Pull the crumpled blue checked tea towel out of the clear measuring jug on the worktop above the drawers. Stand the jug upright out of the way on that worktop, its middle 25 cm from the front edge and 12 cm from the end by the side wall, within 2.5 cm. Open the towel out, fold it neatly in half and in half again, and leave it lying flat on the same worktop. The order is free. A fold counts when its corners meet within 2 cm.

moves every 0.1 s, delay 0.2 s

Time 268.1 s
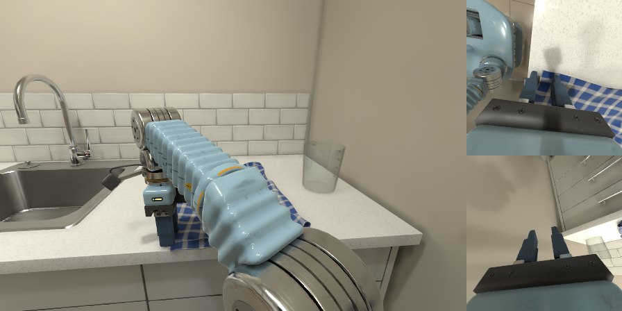C517 R578554266532576556414500550030e539541163 L463571335500600500491500600024e510539277

L499501499499500500490
L500501500499500500493
L500502500500500500494
hold
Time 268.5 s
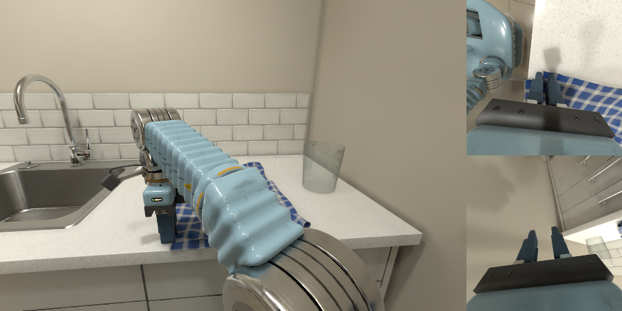C517 R578554266532576556414500550030e539541163 L463571335500600500491500600009e510539277

L500502500
hold
L500501500
hold
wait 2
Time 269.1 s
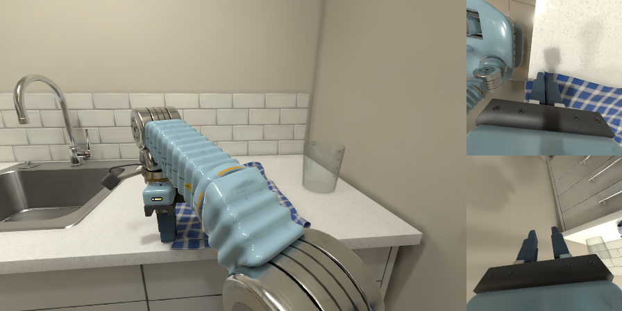C517 R578554266532576556414500550030e539541163 L463571335500600501491499600007e510539277

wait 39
L500500500499500501500
L501497499499500502500
L503495497499501503500
L506494495499501503500
L509495492499500503500
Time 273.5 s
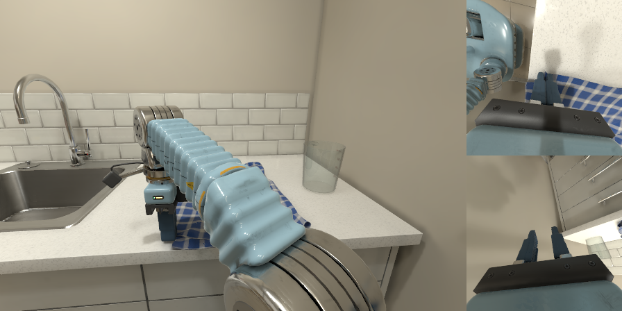C517 R578554266532576556414500550030e539541163 L464570335498600500491500600004e511539276

L511497492500500502495
L509498493
L506499495
L503499497
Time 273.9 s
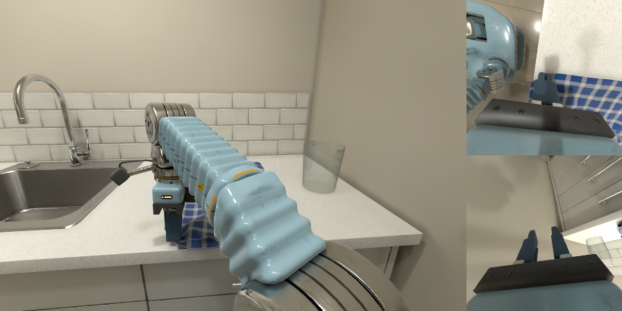C517 R578554266532576556414500550030e539541163 L468569332494600499492500600002e513539271

hold
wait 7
L498497499500500501500
L495494500500500502500
L492491500500500504500
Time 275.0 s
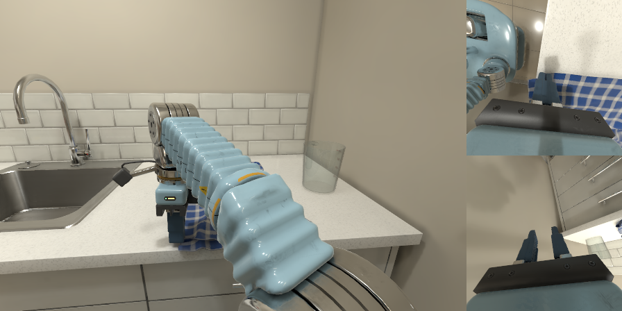C517 R578554266532576556414500550030e539541163 L468569332494600499492500600002e513539270

L490489500500499505500
L491489499500499505500
L493491499499500504500
hold
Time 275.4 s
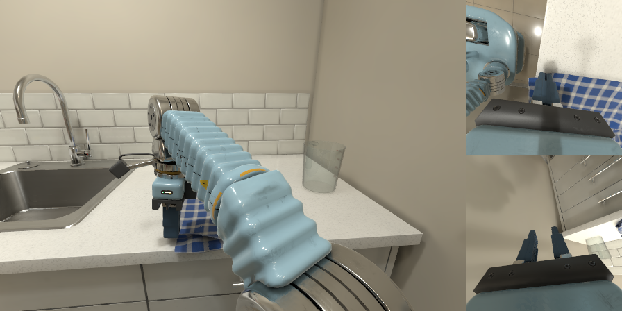C517 R578554266532576556414500550030e539541163 L465565332488599499491500600002e513539272

hold
hold
hold
L502499498
L505499497
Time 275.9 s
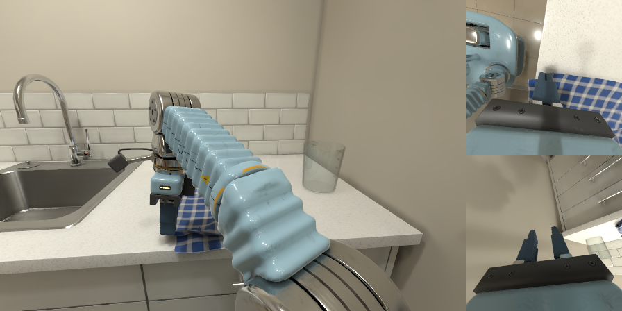C517 R578554266532576556414500550030e539541163 L464564332486599498491501600002e513539273

L509501495501500499500
L512503494501500497500
L512507494501500494500e504500492
L511509496501500492524
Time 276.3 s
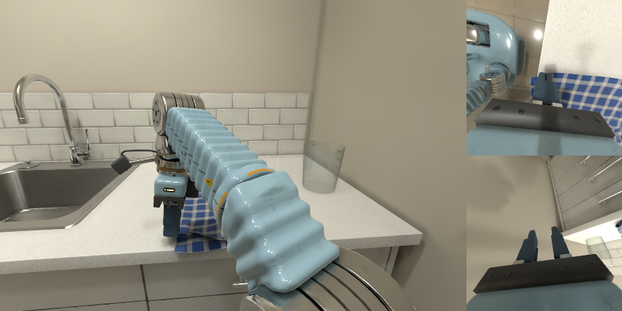C517 R578554266532576556414500550030e539541163 L468565330488599499491500600002e514539270

L508510499501500491500
L505508500500500492500
hold
L500498500500500498500
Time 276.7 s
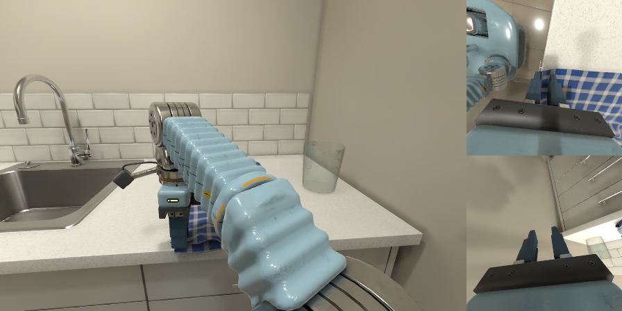C517 R578554266532576556414500550030e539541163 L471569330499600500491500600026e513540268

L500489500
L499481501
L499474501
L499472501
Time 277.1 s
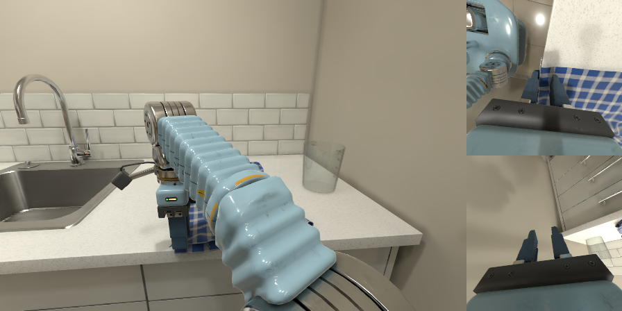C517 R578554266532576556414500550030e539541163 L471566330500600500491500600026e512539270

L499477501e499500515
L499484500e501500512
L499492500
hold
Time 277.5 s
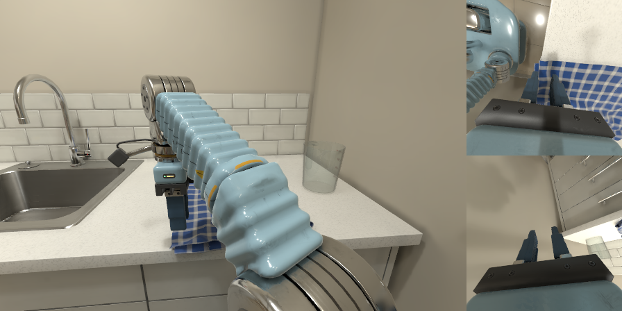C517 R578554266532576556413500550030e539541163 L471557331500600500491500600026e511539276

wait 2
L500499500
L498499504501502501500
L496500512502506502500
L495501522504510503500
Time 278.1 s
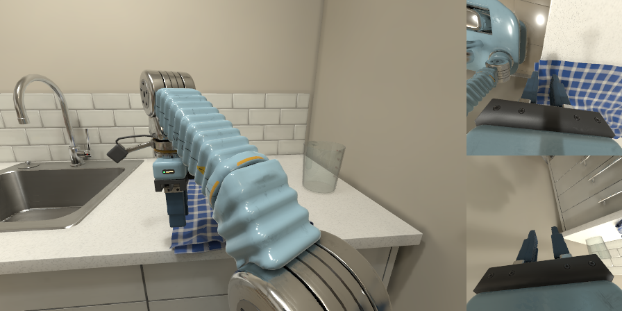C517 R578554266532576556414500550030e539541163 L471557331500600500491500600026e511539276

L494502532505514504500e487501510
L495502542506519505500e484502514
L498503552508523507500e484503518
L504502561510526508500e486504521
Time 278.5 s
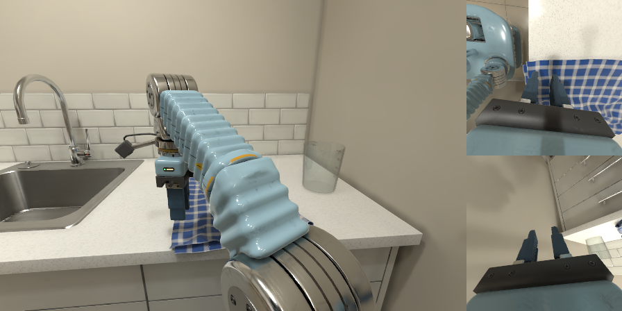C517 R578554266532576556413500550030e539541163 L469558341496600505507495600026e506540281

L511500566511529509500e488505524
L520498571512531510500e491506526
L529496572514531510500e494506526
L539492571515532510500e498506526
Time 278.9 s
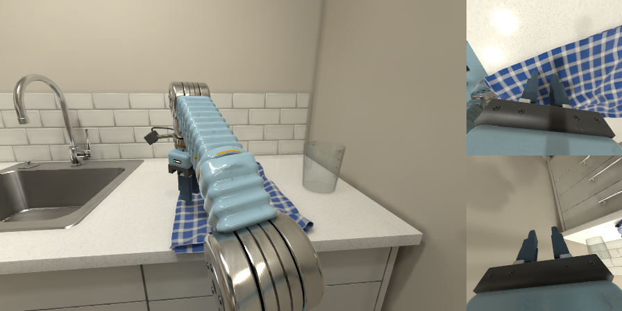C517 R578554266532576556413500550030e539541163 L472559366490597520544486589026e502542291

L547488567516532511500e503506525
L555484562516531511500e507506523
L558481553516528510500e509506520
L559479545516526509500e510505516
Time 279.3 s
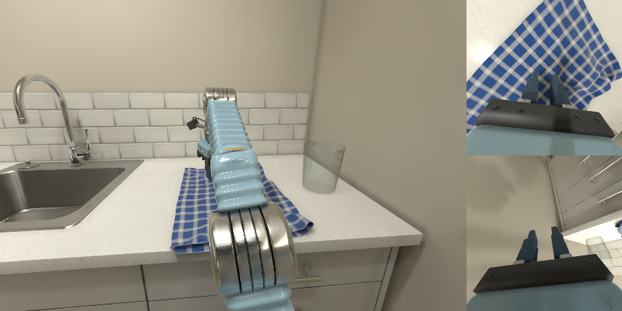C517 R578554266532576556413500550030e539541163 L488556394490590543580481557026e503545302

L556479535516523507500e510504512
L550480526514520506500e510503509
L541482517511515505500e508502506
L530485511508511503500
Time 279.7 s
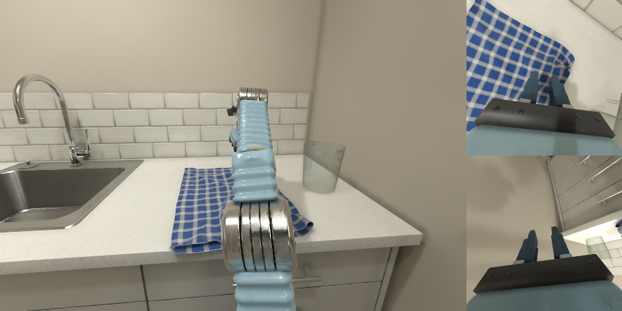C517 R578554266532576556414500550030e539541163 L512549411498578562596484523026e508546308

L518490506505506501500
L507495502
L501497500501501500500
hold
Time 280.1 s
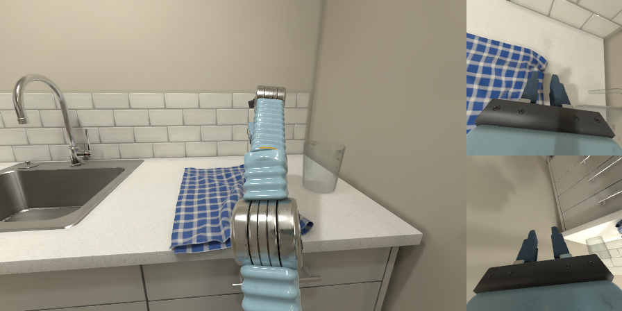C517 R578554266532576556414500550030e539541163 L523544415504573569599486509026e510547310

hold
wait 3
L499498498
hold
hold
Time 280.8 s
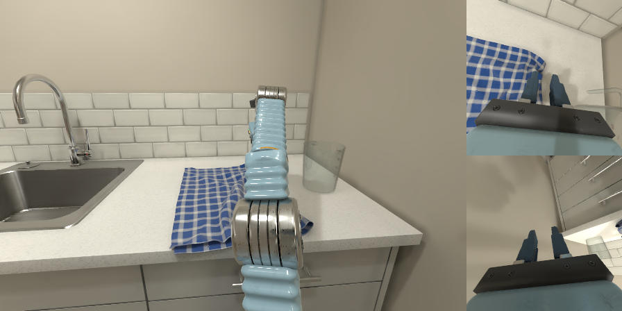C517 R578554266532576556414500550030e539541163 L523544415504572569599486508026e510547310

L499498499
hold
hold
L500503507502499502509
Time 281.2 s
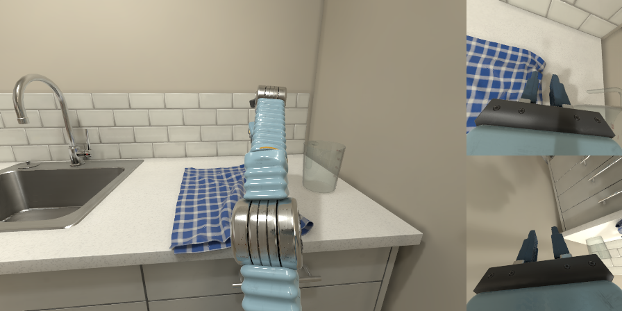C517 R578554266532576556414500550030e539541163 L523544415504572569599486508026e510547310

L500509518504498504500
L501518531506497507500
L501523539507496509500
L502527538506496509500
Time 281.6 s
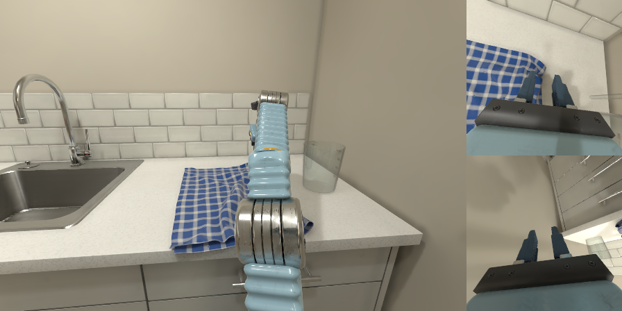C517 R578554266532576556413500550030e539541163 L523548422499569572599491510035e513547311

L501530532504497507500
L500530519
L499527508500500501500
L499520501499500500500
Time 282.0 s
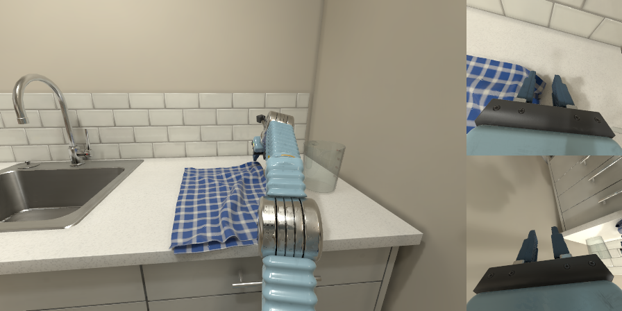C517 R578554266532576556413500550030e539541162 L524561435489565575599500514035e519550316

L500513499
L500505499
hold
hold
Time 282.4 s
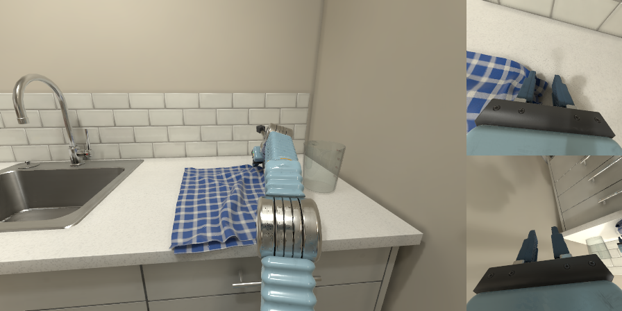C517 R578554266532576556414500550030e539541163 L524567436489565575599500514035e518550315

hold
L499499499
L499500500
L499500501
L499500501
L499500501
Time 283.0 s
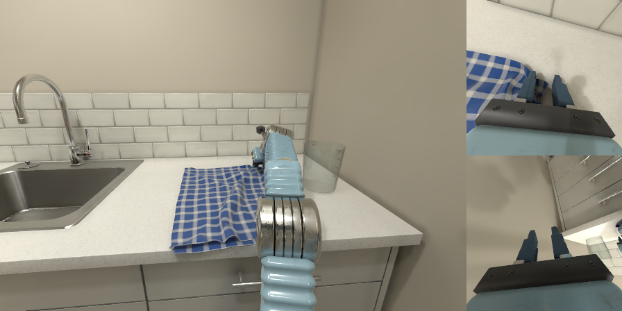C517 R578554266532576556414500550030e539541163 L524568436489565575599500514035e518550316

L499500501500500500465
hold
hold
hold
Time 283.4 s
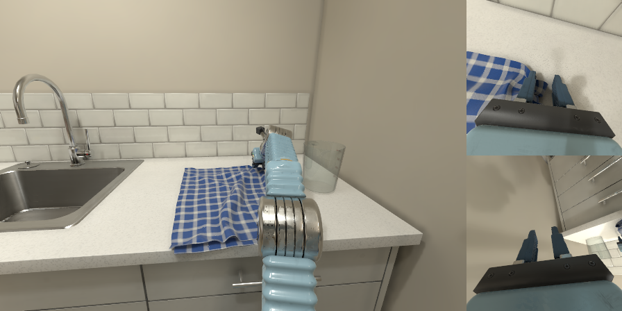C517 R578554266532576556414500550030e539541163 L524568437489565575599500514024e519550316

L500500500
hold
L499501500
L499501500
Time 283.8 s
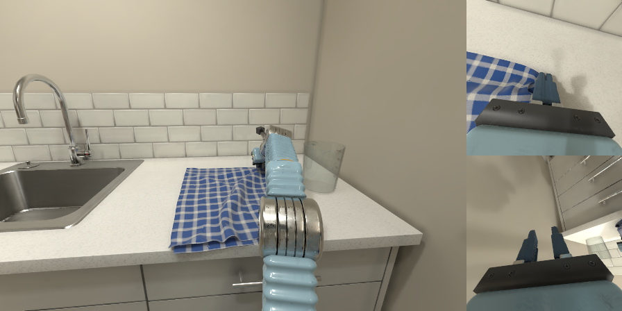C517 R578554266532576556414500550030e539541163 L524568437489565575599500514002e519550317

hold
hold
L499501500
hold
L499501501
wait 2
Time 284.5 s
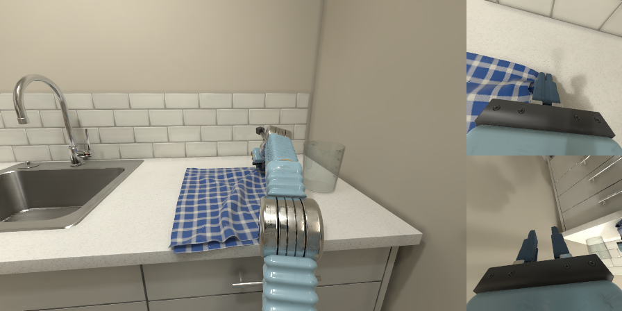C517 R578554266532576556414500550030e539541163 L524568438489565575599500514002e519550317

hold
L498497499500500498500
L496491499501501495500
L492481499502501492500
L490472498504501489500
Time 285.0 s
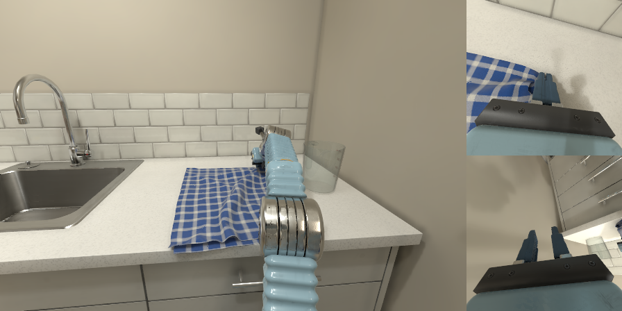C517 R578554266532576556414500550030e539541163 L523568438491565575599498514002e519550317

L489470496504499487500
L489471493503496486500
L489473490502492486500
L490476487501489485500
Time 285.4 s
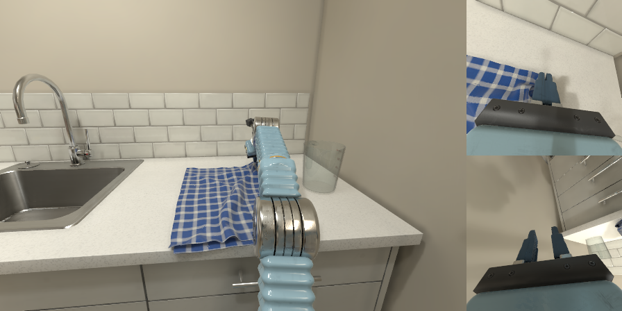C517 R578554266532576556414500550030e539541163 L519557436501563578597480515002e517550316

L491477485500488485500
L491479485500487485500
L492482485499487485500
L493486484498487485500
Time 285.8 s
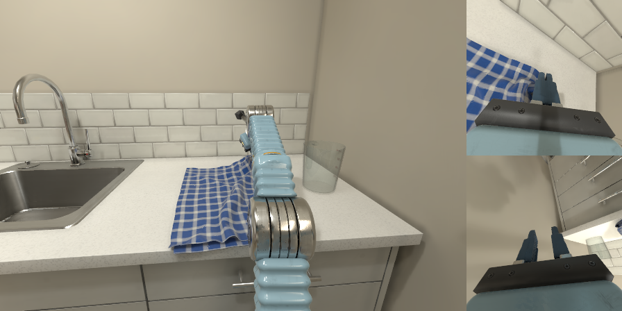C517 R578554266532576556414500550030e539541163 L516548431501562579587461530002e514549314

L494492484497487486500
L494497484496487486500
L494500483495487486500
L495501483494487486500
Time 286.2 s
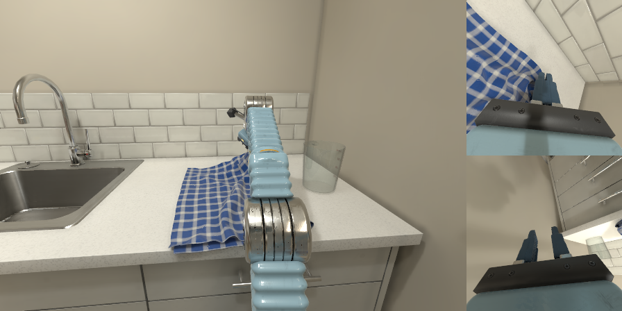C517 R578554266532576556414500550030e539541163 L513545425499565576571446546002e512548312

L496501484494487487500
L495501484494486487500
L495501483494486487500
L495501483494486487500
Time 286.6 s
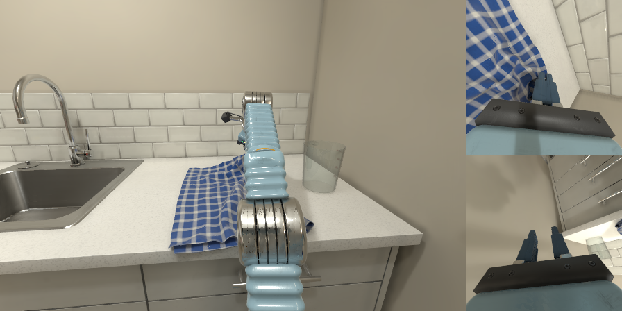C517 R578554266532576556414500550030e539541163 L511546419498571571550439562002e510547310

L495501484494486487500
L495502484494485488500
L495503483494485489500
L495505483493485489500
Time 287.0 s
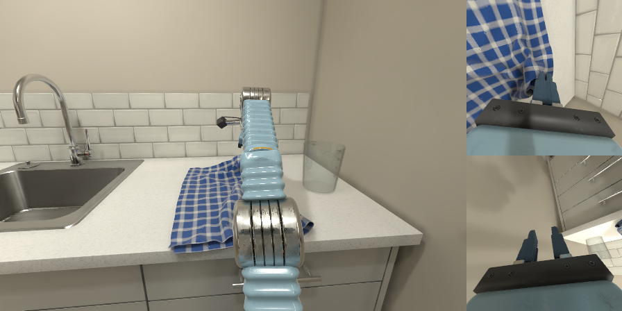C517 R578554266532576556414500550030e539541163 L509547413498577564524438575002e509547309

L494508483492485489500
L494511483491485490500
L495511482491485491500
L495511482490485491500
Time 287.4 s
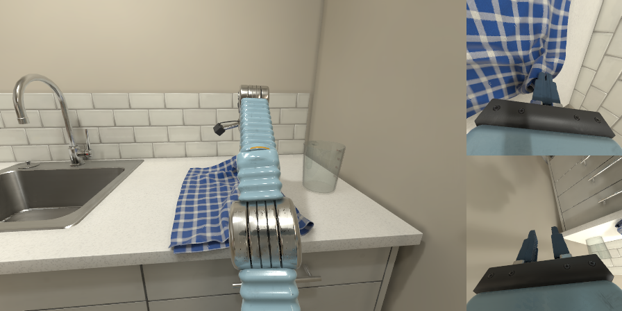C517 R578554266532576556414500550030e539541163 L507550407497583555499444583002e508546308

L494511482490485491500
L494511483491484492500
L494511482491484492500
L494511482491484493500
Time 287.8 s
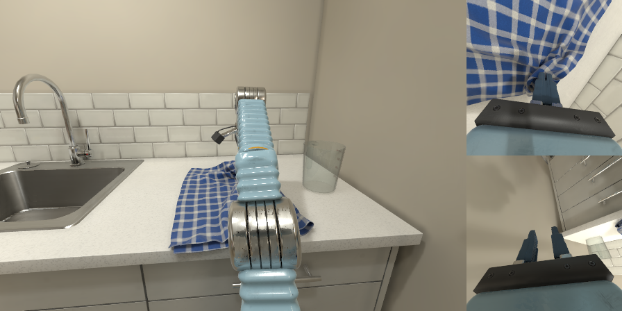C517 R578554266532576556414500550030e539541163 L505556400497590544474457587002e507546308

L494511483491484493500
L495510485491485494500
L496507488493489496500
L498504491496493497500
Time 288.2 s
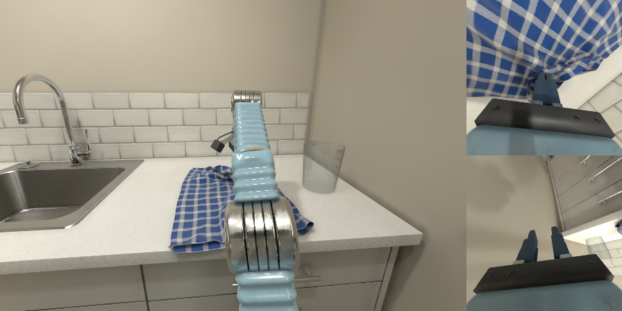C517 R578554266532576556414500550030e539541163 L503560394497595532452471583002e507546307

hold
L499499498499499499500
hold
hold
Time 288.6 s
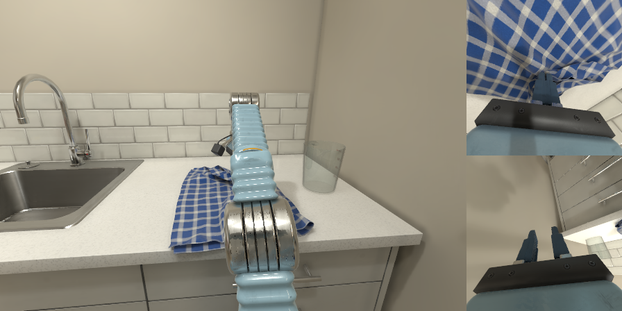C517 R578554266532576556414500550030e539541163 L503562392498596528446476581002e506546307

hold
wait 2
L500502498
L500505497500500500532
L500508497
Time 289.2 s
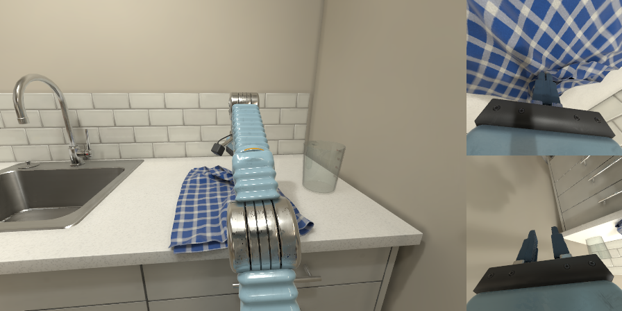C517 R578554266532576556414500550030e539541163 L503562392498596527446476581002e506546307

L501509497
L501507497
L500503497
L499496498
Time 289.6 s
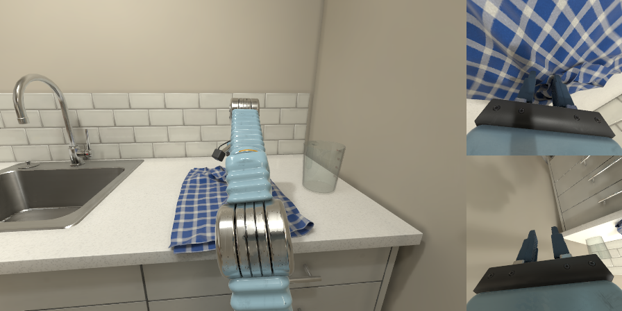C517 R578554266532576556414500550030e539541163 L503566391498596527446476581034e503545304

L500489498
L500479498
L499471497500499500500
L499469497
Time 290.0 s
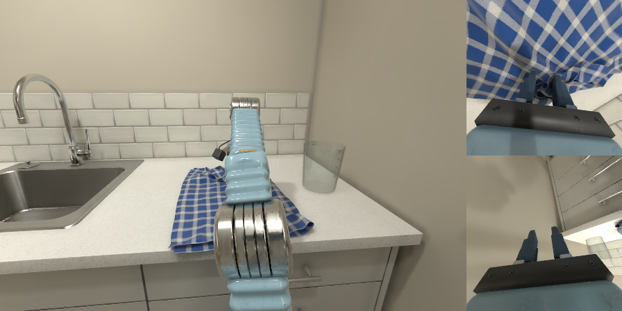C517 R578554266532576556414500550030e539541163 L503563391498596527446476581034e505545305

L499470497
L501476498
L502486499
L500495499500501500500
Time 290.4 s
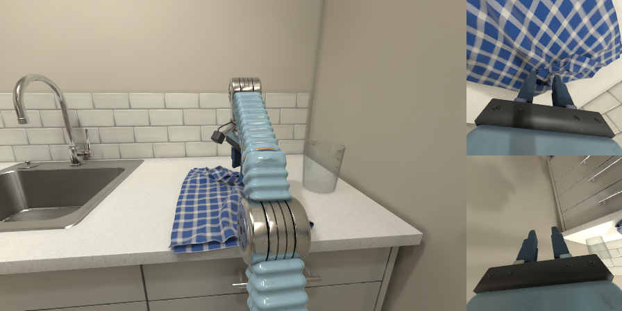C517 R578554266532576556414500550030e539541163 L503551390498596528445476580034e513551318

hold
hold
hold
hold
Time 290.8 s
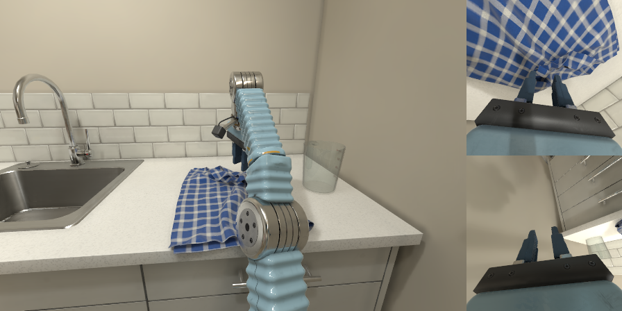C517 R578554266532576556414500550030e539541163 L503550390498596527446476581034e513552320

L499498499500499500500
L498498500501497499500
L498499502501494498500
L497499503502491497500
L496500505502487496500
L495500506503484494500
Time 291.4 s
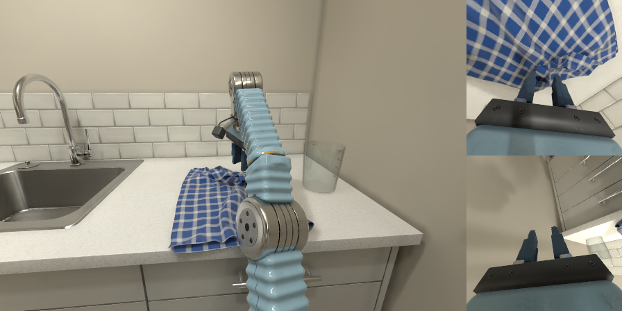C517 R578554266532576556413500550030e539541163 L503550391498596528441476577034e513553321

L493501508504480493500
L492501509504477491500
L492500510505474489500e494499499
L491500512505472488500e494499499
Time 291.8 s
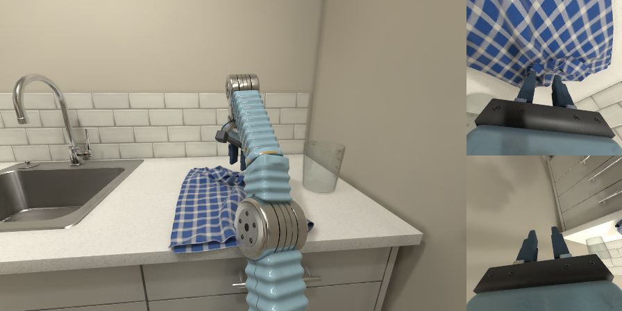C517 R578554266532576556413500550030e539541163 L501551394499595532422479559034e512552320

L490500512506469487500e496498498
L489501514506467486500e497499499
L488501514506464484500e496499499
L486500514506463482500e496499499
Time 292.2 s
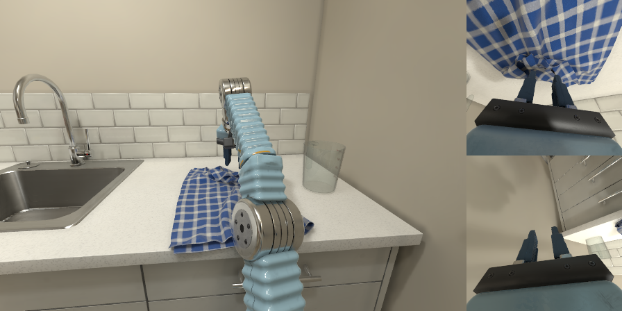C517 R578554266532576556414500550030e539541163 L498552399501592538403492522034e510552319

L486500514507461480500
L485500515507460478500
L484499514507459477500
L483498515507458476500
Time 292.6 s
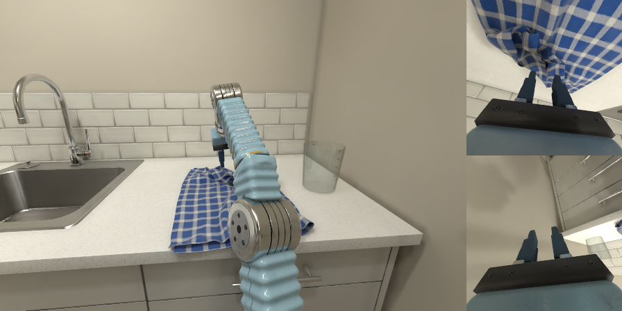C517 R578554266532576556413500550030e539541163 L492553405502589546406518470034e509551318

L483498514507459474500
L482498513508459473500
L481498513508459472500e495497494
L482497512508459472500e495497494
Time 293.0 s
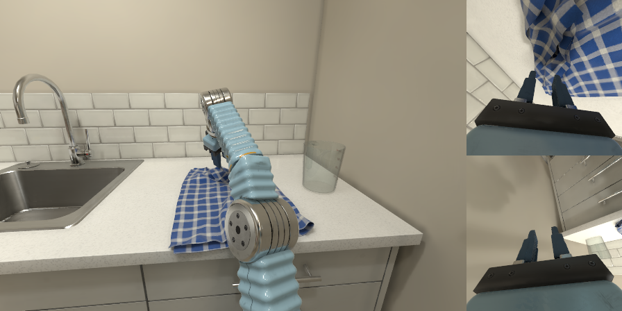C517 R578554266532576556413500550030e539541163 L486554411502583555449549429034e508552319

L480496511508460471500
L481496510508462471500
L480497509508463471500
L481497508508465472500
